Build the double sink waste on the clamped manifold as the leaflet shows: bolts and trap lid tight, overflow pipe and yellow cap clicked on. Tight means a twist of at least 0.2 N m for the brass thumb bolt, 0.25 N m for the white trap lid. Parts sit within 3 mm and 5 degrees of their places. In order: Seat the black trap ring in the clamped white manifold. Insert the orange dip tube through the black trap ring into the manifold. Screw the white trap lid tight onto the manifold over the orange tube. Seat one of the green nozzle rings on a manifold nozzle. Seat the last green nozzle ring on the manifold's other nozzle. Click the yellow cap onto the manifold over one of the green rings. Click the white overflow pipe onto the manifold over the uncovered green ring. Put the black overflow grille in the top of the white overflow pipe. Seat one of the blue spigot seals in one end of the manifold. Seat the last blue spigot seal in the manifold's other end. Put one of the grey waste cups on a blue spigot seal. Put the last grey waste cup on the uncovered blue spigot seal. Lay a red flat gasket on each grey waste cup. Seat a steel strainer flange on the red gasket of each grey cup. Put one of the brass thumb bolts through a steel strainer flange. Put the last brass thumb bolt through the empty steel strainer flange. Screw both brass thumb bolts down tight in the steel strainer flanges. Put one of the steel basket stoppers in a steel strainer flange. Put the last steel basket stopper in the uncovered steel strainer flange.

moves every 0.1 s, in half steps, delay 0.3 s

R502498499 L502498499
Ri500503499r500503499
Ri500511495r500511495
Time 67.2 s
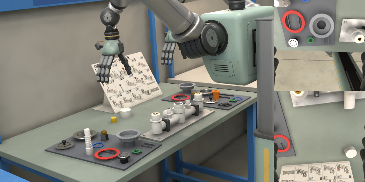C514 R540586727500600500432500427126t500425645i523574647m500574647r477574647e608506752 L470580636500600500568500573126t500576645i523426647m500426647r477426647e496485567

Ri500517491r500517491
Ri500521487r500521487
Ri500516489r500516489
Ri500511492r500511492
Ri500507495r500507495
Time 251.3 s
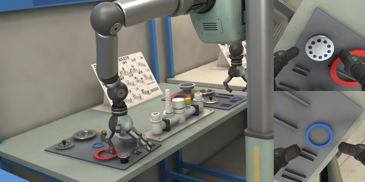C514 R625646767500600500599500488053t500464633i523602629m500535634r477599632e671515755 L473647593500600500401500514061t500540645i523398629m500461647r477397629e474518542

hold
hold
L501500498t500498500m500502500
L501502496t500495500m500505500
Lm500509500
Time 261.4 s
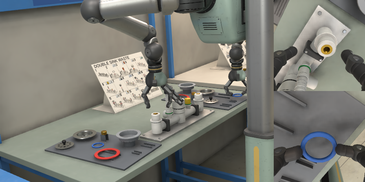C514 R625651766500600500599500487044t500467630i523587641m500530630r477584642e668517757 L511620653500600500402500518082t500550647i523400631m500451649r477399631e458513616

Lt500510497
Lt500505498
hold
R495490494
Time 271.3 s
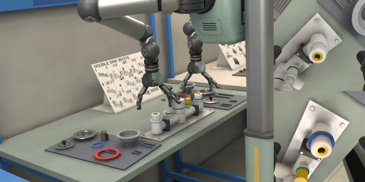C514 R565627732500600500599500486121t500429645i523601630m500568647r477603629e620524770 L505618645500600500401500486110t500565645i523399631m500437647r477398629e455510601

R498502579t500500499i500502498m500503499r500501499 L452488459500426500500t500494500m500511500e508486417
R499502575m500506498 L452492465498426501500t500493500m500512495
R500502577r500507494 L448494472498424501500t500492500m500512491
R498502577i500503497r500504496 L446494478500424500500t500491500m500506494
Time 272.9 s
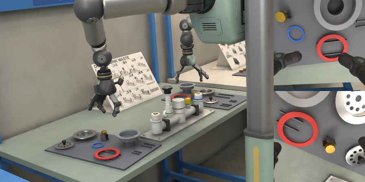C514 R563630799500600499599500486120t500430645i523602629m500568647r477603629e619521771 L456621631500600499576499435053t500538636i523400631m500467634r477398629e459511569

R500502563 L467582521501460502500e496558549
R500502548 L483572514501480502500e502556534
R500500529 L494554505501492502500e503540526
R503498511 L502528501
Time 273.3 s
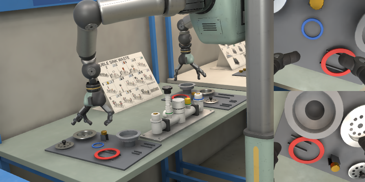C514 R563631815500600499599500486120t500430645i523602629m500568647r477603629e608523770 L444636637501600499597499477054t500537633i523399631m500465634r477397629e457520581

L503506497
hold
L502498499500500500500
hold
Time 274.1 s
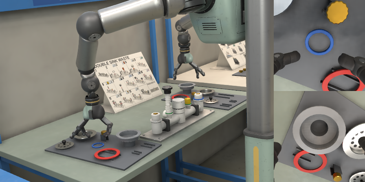C514 R562631822500600500599500486120t500430645i523602629m500568647r477603629e603525768 L443646638500600500599500484054t500536633i523399631m500465635r477397629e458525584

L502498499
hold
hold
L502508499
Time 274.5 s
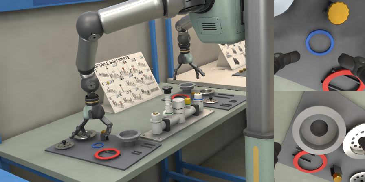C514 R563632821500600500599500486120t500430645i523602629m500568647r477603629e603525768 L443646638500600500599500484054t500536633i523399631m500465635r477397629e458525584

L504522499
L505532497
L502536499
L502530499
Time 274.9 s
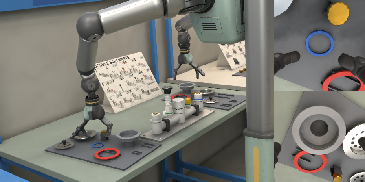C514 R563632821500600500599500486120t500430645i523602629m500568647r477603629e603525768 L443648639500600500599500484054t500536633i523399631m500465635r477397629e458526585

L504524499
L502512499
L501504498
hold
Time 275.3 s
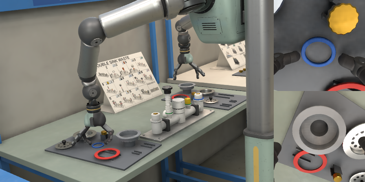C514 R562632821500600500599500486120t500430645i523602629m500568647r477603629e603525768 L443655639500600500599500484054t500536633i523399631m500465635r477397629e459531587

hold
Li500498498m500500499
L498502499t500496496m500504496
L496504499t500495496m500505496
Lm500505497
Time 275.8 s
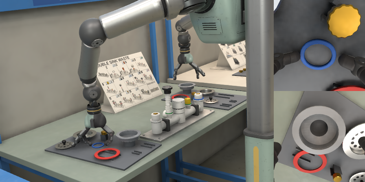C514 R563632821500600500599500486120t500430645i523602629m500568647r477603629e603525768 L443656639500600500599500484054t500537632i523400631m500465634r477397629e459531588

Lt500499500m500499500
Lt500500503i500498498m500503500r500502502
Lt500499503i500502501m500505499r500506505
Li500504503r500506505
Lt500496498i500505504m500506498r500506505
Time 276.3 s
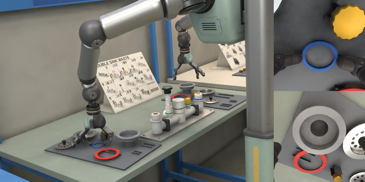C514 R563632821500600500599500486120t500430645i523602629m500568647r477603629e603525768 L443656639500600500599500484047t500533629i523400632m500468631r477397629e459531588

Lt500496497r500506505
Li500503502m500505498r500506505
L502498499i500503502r500507505
L505494497r500505504
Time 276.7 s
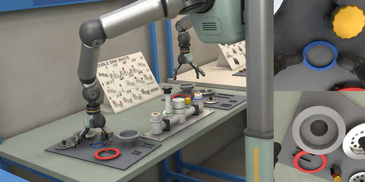C514 R563632821500600500599500486120t500430645i523602629m500568647r477603629e603525768 L442656639500600500599500484046t500533631i523405636m500470631r477403634e459531588

L505490497r500503502
L505484497r500503502
L501476498i500499499r500501501
L501474498r500502501e496482501
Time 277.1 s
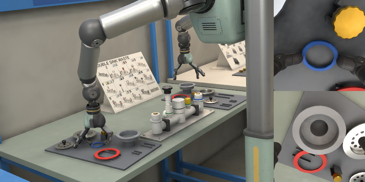C514 R563632821500600500599500486120t500430645i523602629m500568647r477603629e603525768 L443655639499600500599501484046t500533630i523410639m500470631r477409638e459530587

L501482498
Lr500501500
Lr500502501
Lr500503502
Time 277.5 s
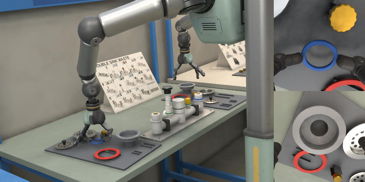C514 R563632821500600500599500486120t500430645i523602629m500568647r477603629e603525768 L443651639500600500599500484046t500533630i523413641m500470631r477411640e458527586

L502496499
R501508496 L504480499500502500500
R502518494 L506460500500504500500
R502526494500502500500 L522444504500512500500
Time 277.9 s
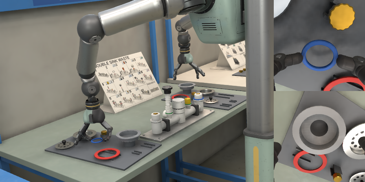C514 R562632822500600500599500486120t500430645i523602629m500568647r477603629e603525768 L443650639500600500599500484046t500533630i523413642m500470631r477414642e458527586

R502528499 L543434511500522500500
R502526499 L564434517500532500500
R503522497 L579442521500540500500e495472509
R503518497 L589452522500546500500e494476519
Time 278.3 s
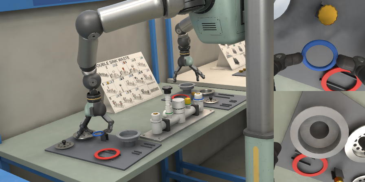C514 R562637821500600500599500485120t500430645i523602629m500568647r477603629e599529767 L447639640500600500597500475046t500533630i523413642m500470631r477415642e458522582

R502512499 L591464523498546499500
R501506496 L595472524499550498500
R501500496 L595478526501550498500
L597484525500550500500
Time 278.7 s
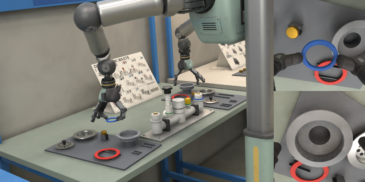C514 R562642822500600500599500485120t500430645i523602629m500568647r477603629e596533765 L466629645499600500583501445046t500533630i523413642m500470631r477415642e457517584

L595488524500552500500e498500570
L597492525499552498500
L597496525498550499500
L593502525500548500500
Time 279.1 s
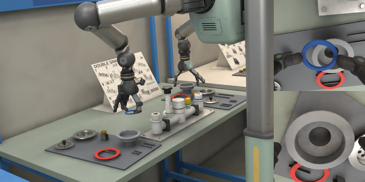C514 R562642822500600500599500485120t500430645i523602629m500568647r477603629e596533765 L486625651500600500556500417046t500533630i523413642m500470631r477415642e456517595

L577510523501540498500
L550520515501526498500
L522526504500512500500
L506516500
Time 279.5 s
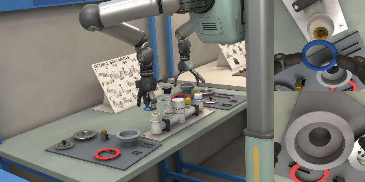C514 R562642822500600500599500485120t500430645i523602629m500568647r477603629e596533765 L506626657500600500523500403046t500533630i523413642m500470631r477415642e458521613

hold
hold
hold
hold
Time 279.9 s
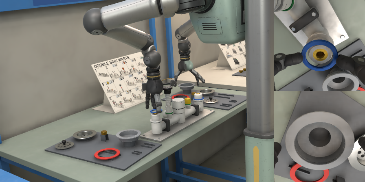C514 R562642822500600500599500485120t500430645i523602629m500568647r477603629e596533765 L509629658500600499518499402046t500533630i523413642m500470631r477415642e459524616

hold
R502496494
R502494492 L499498496
hold
R502496494
hold
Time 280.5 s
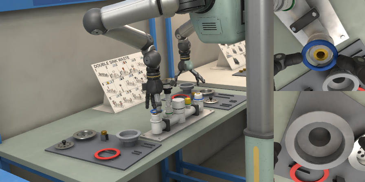C514 R562642822500600500599500485120t500430645i523602629m500568647r477603629e596533765 L509629658500600499518499402046t500533630i523413642m500470631r477415642e459524616

hold
L497502495e498494499
L493506494
L493506494
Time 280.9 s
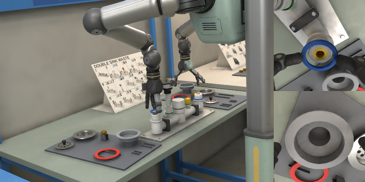C514 R562642822500600500599500485120t500430645i523602629m500568647r477603629e596532765 L509629658500600499518499402046t500533630i523413642m500470631r477415642e459523616

L497508495
hold
hold
hold
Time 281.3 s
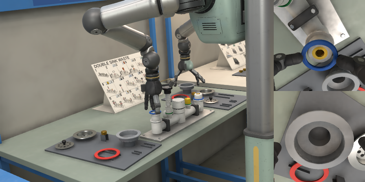C514 R562642821500600500599500485120t500430645i523602629m500568647r477603629e596532765 L507631657500600499518499402046t500533630i523413642m500470631r477415642e459523615

L503500497
L503502497
L503504497
L501506498
L501506498
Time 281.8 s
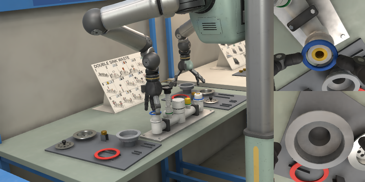C514 R562642822500600500599500485120t500430645i523602629m500568647r477603629e596532765 L508631657500600499518499402046t500533630i523413642m500470631r477415642e459524615

L501504498
L499502498
hold
hold
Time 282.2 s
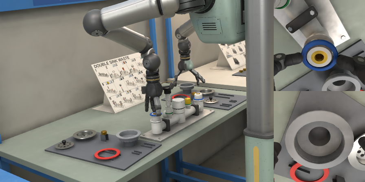C514 R562642822500600500599500485120t500430645i523602629m500568647r477603629e596532765 L508633657500600499518499402046t500533630i523413642m500470631r477415642e459525616

hold
R504500493t500504500m500497500 L501502498
R505502491t500507500m500493500 L501506496
R504500493t500510500m500490500 L501510496
Rt500510500m500489500 L501510498
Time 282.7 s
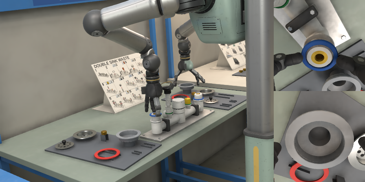C514 R563642821500600500599500485118t500431645i523602629m500567647r477603629e597533765 L508633657500600500518500402046t500533630i523413642m500470631r477415642e459525615

Rt500508500m500496500 L499510498
Rt500498501r500500501 L499512496
Rt500499501i500497502m500491501r500497503 L499512496502500501500
Rt500503502i500494505m500485502r500494505 L499510496
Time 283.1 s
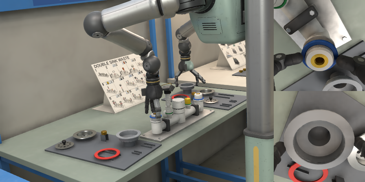C514 R563643821500600500599500485102t500440645i523602629m500559646r477603629e597533765 L508636657500600499518499402046t500533629i523413642m500469631r477415642e460527615

R502494494t500507502i500494505r500492507
R501490496t500511501i500494505m500486500r500493506
R501484496t500512501i500494505r500495504
R504480495i500493505m500487500r500496503
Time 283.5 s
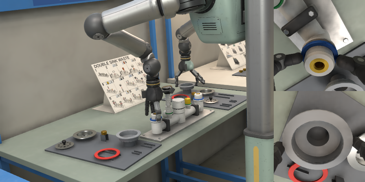C514 R563643821500600500599500485100t500437646i523598633m500555647r477596635e598532765 L508638657500600500518500402046t500533629i523413642m500469631r477415642e460528615

R504476495t500510501i500493504r500497502
R502474494i500493504m500485501
R501480496i500493504r500498501
Ri500493504r500498501
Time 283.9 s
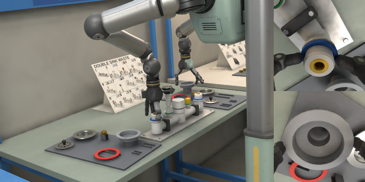C514 R563639821500600500599500485099t500439646i523590639m500556647r477590639e600530767 L508638657500600500518500402046t500533629i523413642m500469631r477415642e460528615

Ri500493504r500497502
Rr500496502
R500494492 Lt500498500i500496498m500505499
R501482482 Lt500499500i500499499m500502500
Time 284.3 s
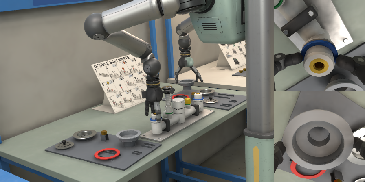C514 R563637821500600500599500485099t500439646i523582643m500556647r477588641e601528767 L508638657500600500518500402046t500533629i523413642m500469631r477415642e460528615

R501468469i500499500r500497501 L501498498t500500501i500501500m500499500
R502460451r500496502 L503498497t500501500i500502501
R502458430500498500500 Lt500501501i500503502m500498500
R505458414i500499500r500496502 L501496496t500503503i500496498m500496504r500494496
